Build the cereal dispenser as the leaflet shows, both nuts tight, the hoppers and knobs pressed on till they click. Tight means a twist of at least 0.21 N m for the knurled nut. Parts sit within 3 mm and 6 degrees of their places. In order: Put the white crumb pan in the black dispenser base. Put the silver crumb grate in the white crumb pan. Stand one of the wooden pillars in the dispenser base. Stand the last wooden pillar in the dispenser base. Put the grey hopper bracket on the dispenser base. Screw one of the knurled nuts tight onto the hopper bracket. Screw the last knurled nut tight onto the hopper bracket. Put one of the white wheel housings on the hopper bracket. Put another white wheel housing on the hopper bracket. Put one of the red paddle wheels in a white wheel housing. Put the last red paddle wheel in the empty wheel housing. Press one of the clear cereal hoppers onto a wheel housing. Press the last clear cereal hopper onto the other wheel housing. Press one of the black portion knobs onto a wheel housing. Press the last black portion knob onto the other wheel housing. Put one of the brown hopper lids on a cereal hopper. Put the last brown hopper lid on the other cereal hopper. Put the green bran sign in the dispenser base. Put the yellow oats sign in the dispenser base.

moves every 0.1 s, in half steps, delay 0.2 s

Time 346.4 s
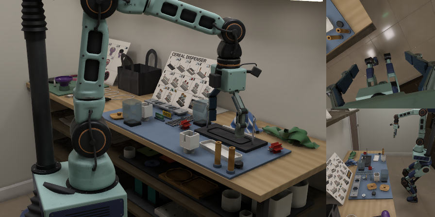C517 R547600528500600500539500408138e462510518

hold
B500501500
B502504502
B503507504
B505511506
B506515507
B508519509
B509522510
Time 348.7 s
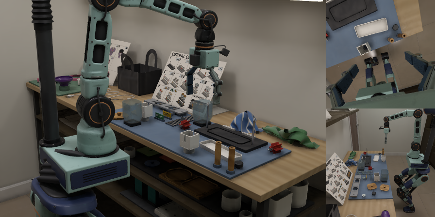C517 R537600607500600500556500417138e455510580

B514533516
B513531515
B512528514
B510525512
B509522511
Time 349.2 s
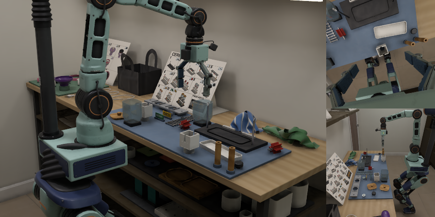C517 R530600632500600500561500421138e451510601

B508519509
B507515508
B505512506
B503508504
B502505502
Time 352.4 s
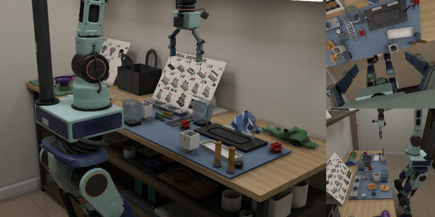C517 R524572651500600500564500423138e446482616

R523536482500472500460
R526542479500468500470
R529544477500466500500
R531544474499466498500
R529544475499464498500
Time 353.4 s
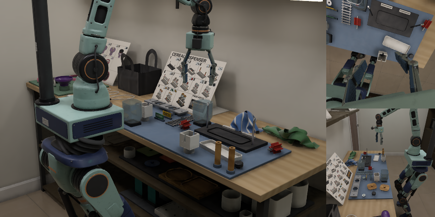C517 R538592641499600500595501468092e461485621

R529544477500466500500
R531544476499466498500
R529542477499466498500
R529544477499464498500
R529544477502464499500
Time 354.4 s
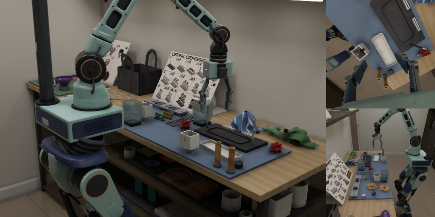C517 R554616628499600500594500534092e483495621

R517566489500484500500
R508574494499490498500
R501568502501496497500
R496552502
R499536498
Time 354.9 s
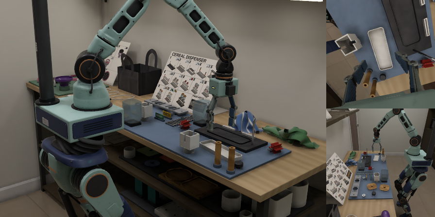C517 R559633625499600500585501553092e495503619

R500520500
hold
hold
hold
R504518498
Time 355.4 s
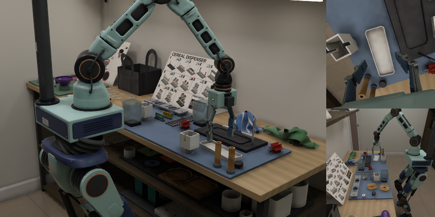C517 R559642625500600500585500553092e499507620

R506536498
R503548501
R501546502
R501540502
R500532500
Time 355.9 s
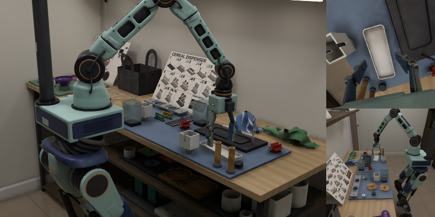C517 R559648625500600500585500553092e503510620

R500518500
hold
hold
R500500500500500500463
hold
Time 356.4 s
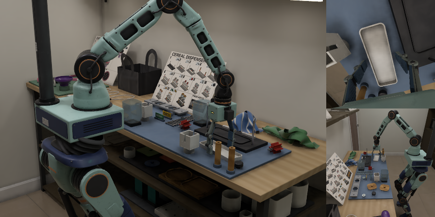C517 R559655625500600500585500553092e507515620

hold
hold
hold
hold
hold
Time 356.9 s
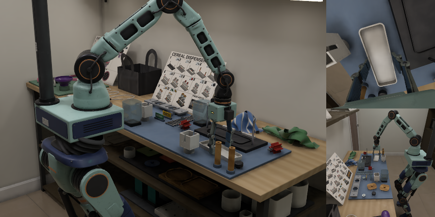C517 R559655625500600500585500553067e507514620

hold
R501484502
R502468506
R501452513
R499450524500496500500
R500462548500492500500
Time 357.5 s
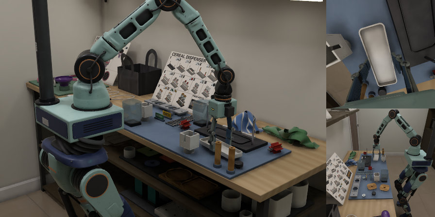C517 R559651626500600500585500553067e505513620

R503482570498490501500
R506494582498488501500
R510498580500488500500e503514544
R520500574502492499500
R534500571502494499500
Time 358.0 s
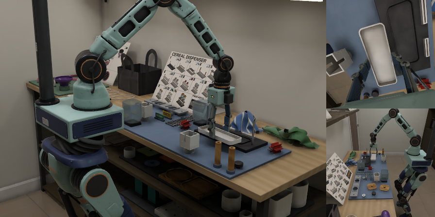C517 R560644642500600499580500560067e501510627

R546502565
R551504555
R542510539
R527516523
R514520512
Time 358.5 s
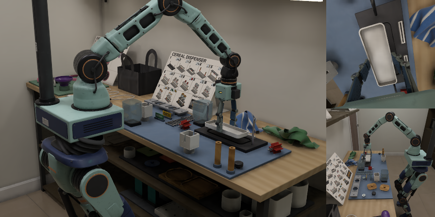C517 R570644659499600500578500563067e505518636

R503522503
R500516500
hold
hold
hold
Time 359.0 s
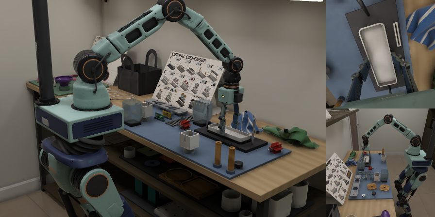C517 R573649661500600500578500563067e509523638

R500502500
R501504502500498500500
R501504502
hold
hold
R502502499
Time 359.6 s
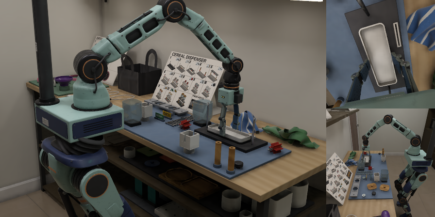C517 R573650662500600500577500563067e509524638

R502504499
R502506499
R502506499
R500504500
hold
hold
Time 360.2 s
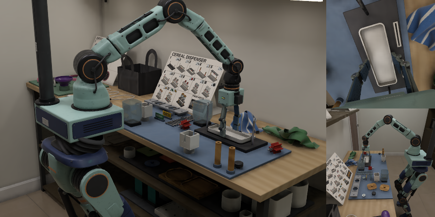C517 R573651662500600500577500563067e510525638

R500504500500500500515
hold
R500502500
R500500500
hold
hold
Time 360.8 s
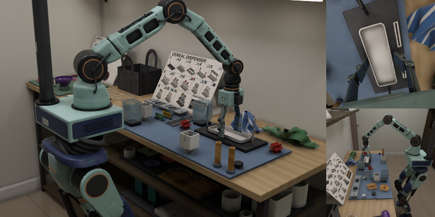C517 R573651662500600500577500563082e510525638

R500484500
R498464501
R497440499
R495424498501500502460
R487416505501500502460
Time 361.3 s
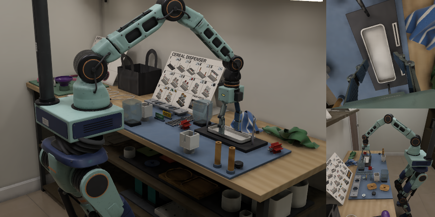C517 R573646662501600500577499563082e508523638

R478416515500500500460
R470418527498498501460
R467424531498498501471
R463436537e458466513
R458446545
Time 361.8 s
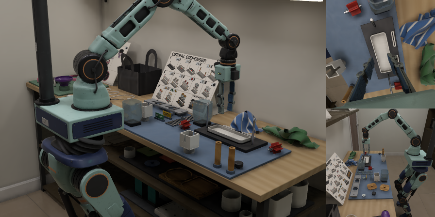C517 R568624665501600500577499564038e499510636

R453464554
R450478557
R449490565
R443498571501498502500
R444502573
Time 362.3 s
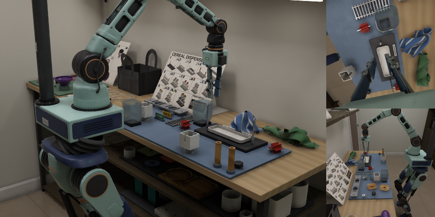C517 R556613679501600500577500564031e488503639

R445502571
R445502571
R444502573
R444504573
R444506569
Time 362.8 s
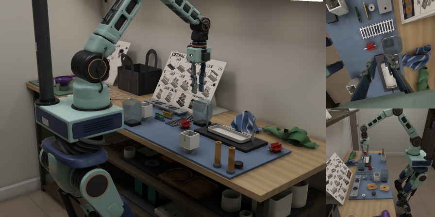C517 R540613698500600500576500565031e482502646

R454518560
R468534548
R481556532
R491570519
R499580509e516534532
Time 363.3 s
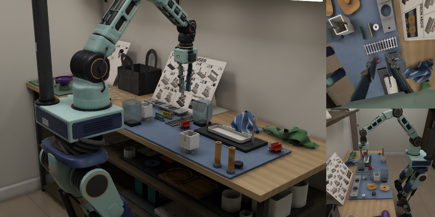C517 R528619714500600500576500565031e479504655

R502584506
R503576501
R502564499
R502548499
R501534502
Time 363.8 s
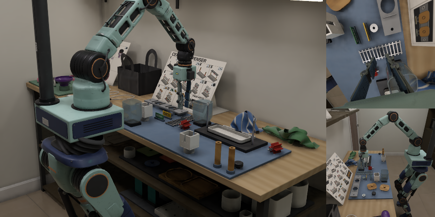C517 R528640716500600500576500565031e483514663

R500518500
hold
hold
hold
R499514503500500500490
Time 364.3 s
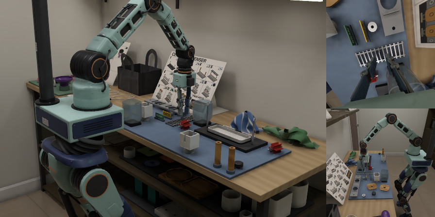C517 R528646716500600500576500565031e486518665

R497530503
R497536503
R497528503
R496516500
R498504501
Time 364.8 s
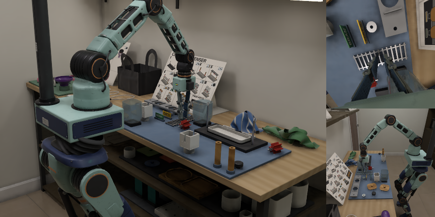C517 R527652717500600500576500565021e487521667

hold
hold
R500500500500500500480
hold
hold
hold
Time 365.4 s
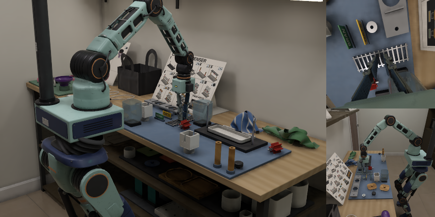C517 R527653717500600500576500565020e487522668

hold
hold
hold
hold
R498484501
R498468501
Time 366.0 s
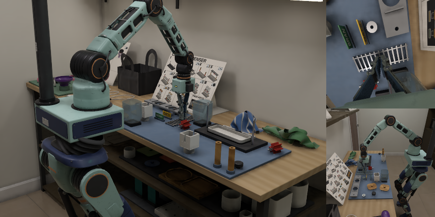C517 R527653717500600500576500565003e487522668

R496456502
R496452500
R498440501
R499428498
R497416497
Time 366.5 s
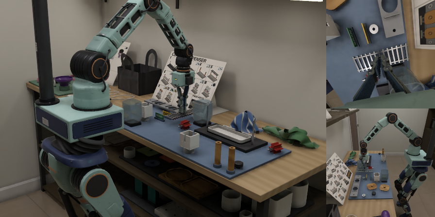C517 R526643717500600500576500565003e485517665

R495412493
R496414491498504501500
R504422488498508501500
R512440482500512500500
R520456475500520500500
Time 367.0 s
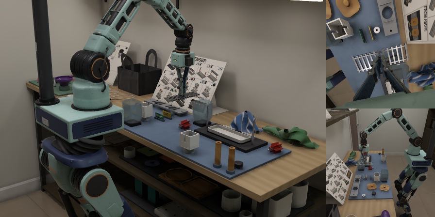C517 R525621715500600500577500563003e478506657

R526474468500528500500
R533490465500532500500
R533498460500534500500
R534500458500536500500
R534500458500536500500
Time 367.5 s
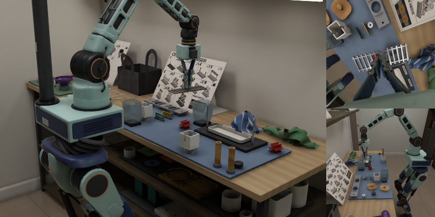C517 R532612707500600500590500544003e477502652

R534500458498536501500
R534500458498536501500e506502498
R536498457500536500500
R535498459500536500500
R536498457499538498500
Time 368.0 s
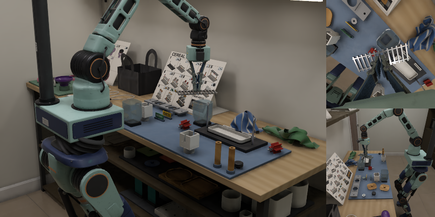C517 R541612696500600500599500511003e479501650

R534500458499536498500
R534498458500536500500
R536498457500536500500
R537498459500536500500
R536500457500536500500
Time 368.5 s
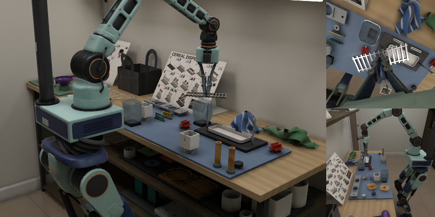C517 R551612685500600500597500477003e482502648

R535500459500536500500
R536500457499536498500
R536500457499536498500
R534498458500536500500
R535498459500536500500
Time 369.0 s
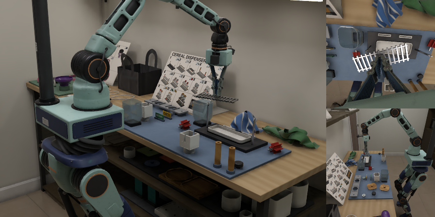C517 R561612673500600500584500445003e486504646

R534512462500532500500
R530528468500526500500
R524552475499516498500
R520568485499508498500
R514576492e530538514
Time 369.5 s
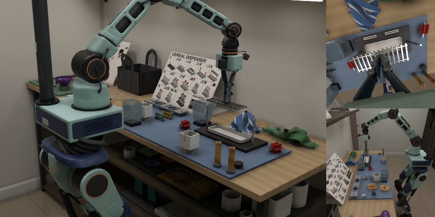C517 R570616663500600500565500424003e492508645

R511574495
R506570498
R501564497
R499550498
R499534498
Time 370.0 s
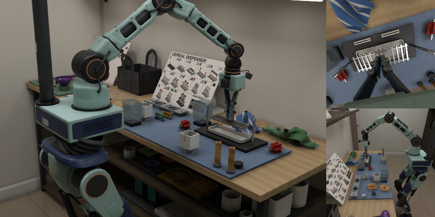C517 R573636662500600500563500422003e500518648

R500518500
hold
hold
hold
R501504502
R502512504
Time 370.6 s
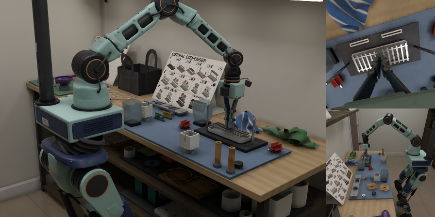C517 R573643661500600500563500422003e503522649

R502516504
R501514502
R500514500
R500514500
R500514500
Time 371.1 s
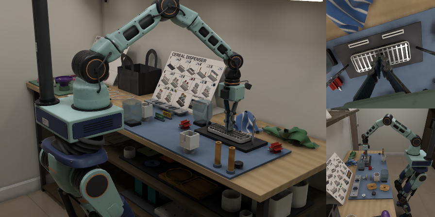C517 R573646662500600500563499422003e504524649

R500512500
R500508500
hold
hold
R500504500500500500514
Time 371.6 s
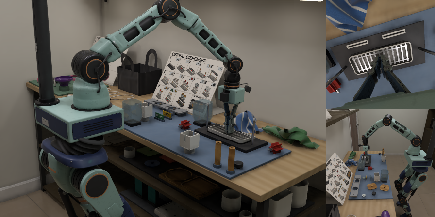C517 R573649662501600500563500422003e505525649

hold
hold
R498500501
hold
hold
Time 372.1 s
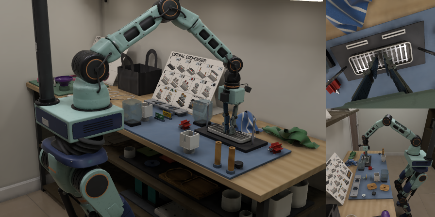C517 R574649662501600500563500422020e505525649

hold
hold
R498484501
R498464501
R501444491500500500500
R499434477500500500522
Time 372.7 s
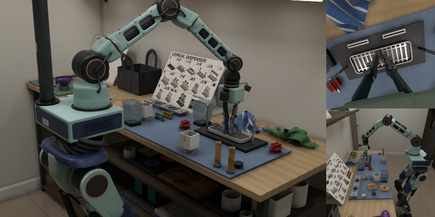C517 R573647662500600500563500422020e504524649

R495430457
R493432440
R491440430
R488452425e481464469
R489464420
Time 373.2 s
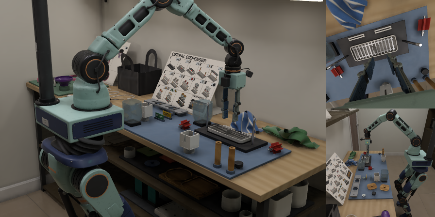C517 R572629652501600500563499422042e498513643

R490472413
R488482410
R487490410499498503500
R487496410
R487498406
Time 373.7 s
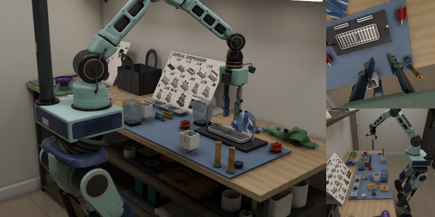C517 R569621629501600500563500422042e494505633

R487498406
R486498408
R486498408500498500500
R486498408
R486502413
